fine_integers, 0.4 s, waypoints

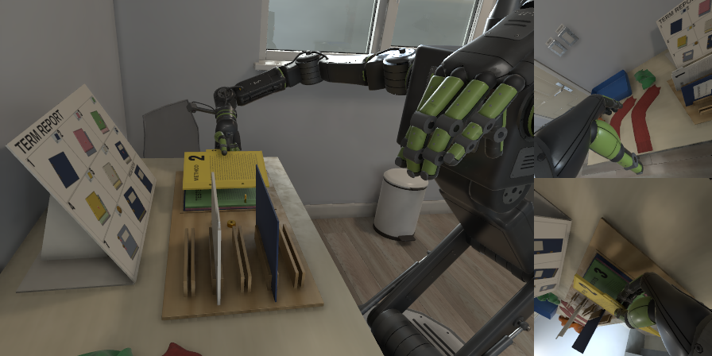R 479 -357 86, 23 97 1, 1 1 -100, 0, tips 15 38 125, 24 54 125, 6 53 125, -10 43 56, -22 42 51. L 443 297 342, 0 0 -100, -100 0 0, 96, tips 15 12 123, 21 -106 124, 4 -106 125, -13 -107 122, -28 -104 102. Base. Camera 760 540 466, -38 -82 -43, -92 39 6
47936,-35720,8644,-15568,1700,-1898,50,1483,3794,12473,2378,5376,12505,608,5311,12475,-1003,4336,5570,-2188,4179,5083,44259,29679,34188,22204,-22199,-19,9600,1502,1197,12309,2111,-10565,12424,400,-10618,12530,-1256,-10692,12154,-2815,-10436,10223,0,0,0

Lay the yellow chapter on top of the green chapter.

48306,-33390,7068,-14968,1215,-1981,0,1500,5538,11847,2231,4726,12267,549,4514,12078,-1016,4363,5556,-2149,4179,5078,44266,29682,34183,22205,-22198,-23,9600,1500,1196,12309,2112,-10564,12424,400,-10618,12530,-1256,-10692,12154,-2815,-10435,10223,-1,3,1
